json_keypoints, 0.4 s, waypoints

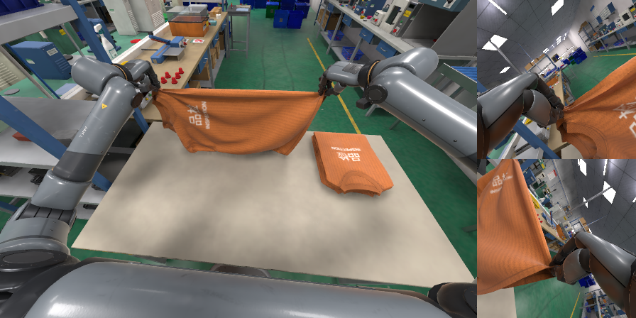R 674 -244 365, 51 0 -86, 61 71 36, 0, tips 15 41 122, 24 49 124, 6 51 124, -13 47 121. L 668 360 363, 51 0 -86, -86 -1 -51, 0, tips 16 -35 123, 24 -48 124, 6 -47 124, -13 -48 121. Base. Head 5 52. Camera 125 6 658, 61 5 -79, 9 -100 0
{"right": {"points": [612.8, -243.8, 468.9, 667.5, -250.8, 361.8, 679.7, -236.6, 369.0], "thumb": [15.1, 41.0, 121.9], "index": [23.7, 49.3, 124.2], "middle": [5.6, 51.0, 123.8], "ring": [-12.6, 47.1, 121.1]}, "left": {"points": [607.2, 359.9, 466.1, 659.6, 359.8, 357.7, 676.8, 360.0, 367.8], "thumb": [16.5, -35.4, 123.1], "index": [23.5, -47.8, 124.0], "middle": [5.6, -47.4, 124.4], "ring": [-12.6, -47.6, 121.2]}, "base": [0.0, 0.0, 0.000], "head": [0.088, 0.909]}

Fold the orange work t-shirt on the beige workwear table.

{"right": {"points": [569.5, -242.9, 417.2, 612.3, -249.2, 304.9, 625.2, -235.1, 310.8], "thumb": [20.0, 65.9, 109.9], "index": [22.7, 34.0, 116.9], "middle": [5.6, 43.8, 120.4], "ring": [-12.7, 47.0, 121.1]}, "left": {"points": [565.3, 358.7, 412.5, 605.3, 359.1, 298.9, 623.6, 359.3, 307.1], "thumb": [20.8, -64.1, 110.3], "index": [22.6, -30.5, 115.2], "middle": [5.6, -38.7, 119.4], "ring": [-12.8, -48.2, 121.3]}, "head": [0.086, 0.908]}
